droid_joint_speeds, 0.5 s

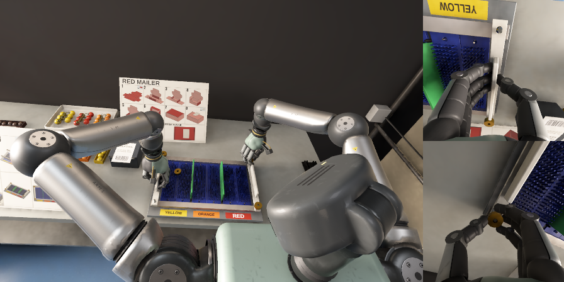R joints 113 2 -130 65 -65 40 32, 628 -67 44, -7 0 -100, -51 86 3, 23, tips 0 -18 145, 23 10 145, 0 23 148, -23 11 145. L joints 130 56 -134 115 -70 16 53, 476 331 48, 1 -5 -100, 0 100 -5, 2, tips 0 11 145, 23 -8 146, 0 -8 146, -23 -8 147. Torso joints 671. Base. Camera -83 214 806, 73 -9 -68, -2 -99 11

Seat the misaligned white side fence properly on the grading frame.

[0.00, 0.00, 0.00, 0.00, 0.00, 0.00, 0.00, 0.94, 0.000, -0.008, 0.004, 0.000, 0.005, 0.002, 0.000, 0.006, 0.004, 0.000, 0.005, 0.002, -0.05, 0.03, 0.07, 0.01, -0.05, -0.03, -0.01, 1.00, 0.000, 0.000, 0.000, 0.000, 0.000, 0.000, 0.000, 0.000, 0.000, 0.000, 0.000, 0.000, -0.001, 0.000, 0.000, 0.000]
